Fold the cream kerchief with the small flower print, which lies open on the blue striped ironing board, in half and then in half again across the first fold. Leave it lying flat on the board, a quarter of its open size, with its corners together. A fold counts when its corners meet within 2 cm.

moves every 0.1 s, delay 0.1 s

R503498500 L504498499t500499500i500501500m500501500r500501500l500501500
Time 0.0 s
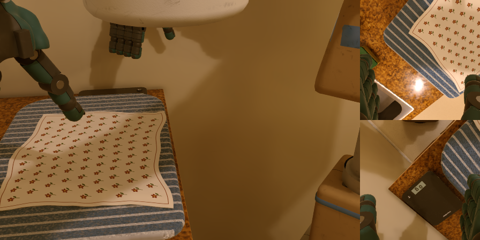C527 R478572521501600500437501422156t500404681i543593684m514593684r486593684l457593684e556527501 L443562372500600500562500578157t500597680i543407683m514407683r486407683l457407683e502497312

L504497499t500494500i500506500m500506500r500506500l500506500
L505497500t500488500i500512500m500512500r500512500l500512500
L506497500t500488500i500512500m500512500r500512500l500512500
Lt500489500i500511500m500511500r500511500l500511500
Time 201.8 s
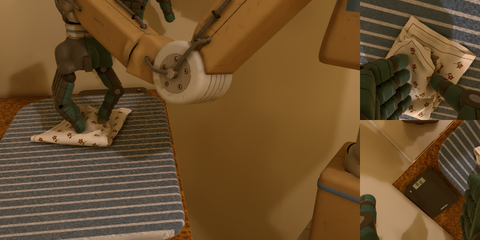C527 R478559521501600500437501422156t500404681i543593684m514593684r486593684l457593684e556514500 L446595451499600499594501535035t500532680i543471684m514471684r486471684l457471684e506550396

L500504499501500498500
L501503500501500498500
L502503499501500498500i500499500l500499500
L502504499m500499500r500499500
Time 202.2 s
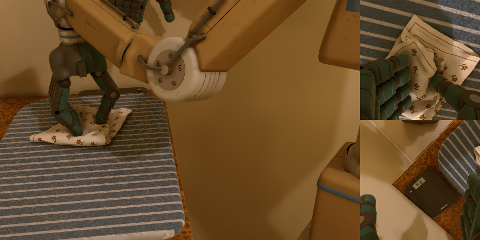C527 R478559521501600500437501422156t500404681i543593684m514593684r486593684l457593684e556514500 L445597451503600501594497535035t500532680i543472684m514472684r486472684l457472684e505549396

hold
Lt500501500
Li500498500m500498500r500498500l500498500
Lt500503500i500496500m500496500r500496500l500496500
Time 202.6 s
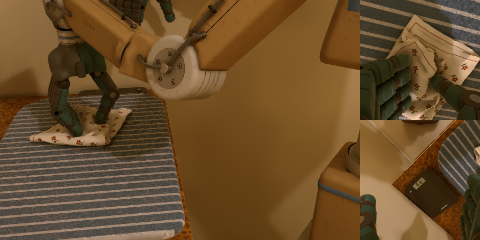C527 R478559521501600500437501422156t500404681i543593684m514593684r486593684l457593684e556513500 L445597451502600501594497535035t500533680i543472683m514472683r486472683l457472683e505549396

L504503500500500500500t500509500i500489500m500489500r500489500l500489500
L505503500499500501500t500517499i500481500m500481500r500481500l500481500
L506503500t500523499i500475500m500475500r500475500l500475500
L506503500t500522498i500478499m500478499r500478499l500478499
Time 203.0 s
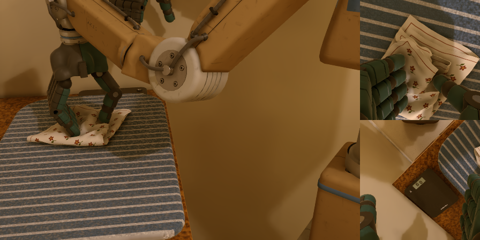C527 R478559521501600500437501422156t500404681i543593684m514593684r486593684l457593684e556513500 L446597452501600501594499535067t500546680i543454683m514454683r486454683l457454683e506550396

L506503500t500519498i500483499m500483499r500483499l500483499
L506502500t500507499
L506502500t500494501i500501501m500501501r500501501l500501501
L506501500t500481500i500510501m500510501r500510501l500510501
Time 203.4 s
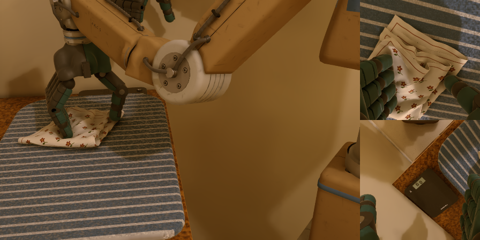C527 R478559521501600500437501422156t500404681i543593684m514593684r486593684l457593684e556513500 L447598452500600500594500535089t500557679i543442682m514442682r486442682l457442682e507550397

L506501500t500472498i500515501m500515501r500515501l500515501
L507502501t500471495i500515500m500515500r500515500l500515500
L507502501t500479496i500512499m500512499r500512499l500512499
L507502501t500489498i500510499m500510499r500510499l500510499
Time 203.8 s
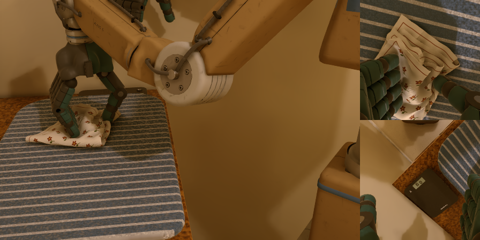C527 R478559521501600500437501422156t500404681i543593684m514593684r486593684l457593684e556513500 L448597452500600500594500535044t500529676i543459682m514459682r486459682l457459682e508551397

L506502500t500498501i500507500m500507500r500507500l500507500
L506502500500500499500t500502503
Lt500504503i500503501m500503501r500503501l500503501
Lt500504502
